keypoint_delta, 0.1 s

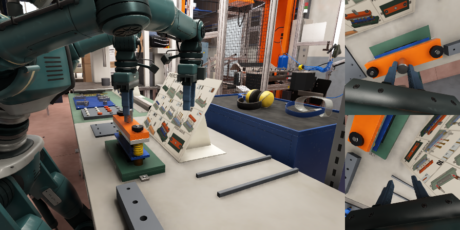R 52 139 659, 0 100 0, 31 0 95, 46. L -140 167 690, 0 100 0, -11 0 -99, 27. Base. Camera 337, 0 25 97, 100 -1 0

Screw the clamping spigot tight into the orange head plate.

R500500500 L499499501489500518515500478 B500500500
